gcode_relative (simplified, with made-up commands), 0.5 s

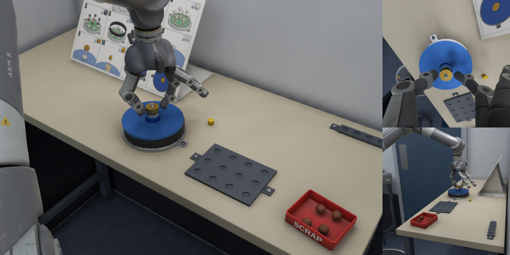R 628 283 85, 0 0 -100, 89 -45 0, 37, tips 0 -31 176, 30 125 157, 0 29 178, -30 124 157. Camera -36 -309 701, 64 46 -61, 58 -81 0

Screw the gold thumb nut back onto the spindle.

G91 G1 X0.3 Y0.6 Z0.4 A-0.1 B-0.1 C56.3 S37.0
